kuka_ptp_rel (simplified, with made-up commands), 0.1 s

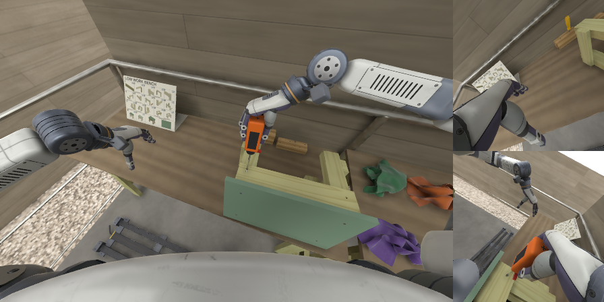R joints 99 52 -91 114 122 -56 -15, 428 -77 442, -22 14 -97, 26 96 8, 37, tips 12 18 128, 22 70 128, 0 69 132, -10 43 56, -22 41 51. L joints 29 79 -29 133 63 -67 37, 443 291 348, 0 0 -100, -97 26 0, 96, tips 15 13 123, 21 -106 124, 4 -106 126, -12 -107 121, -28 -105 102. Torso joints 820. Base. Head 0 52. Camera 123 0 765, 62 0 -79, 0 -100 0

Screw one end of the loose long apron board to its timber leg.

R: GRIP(22.1)
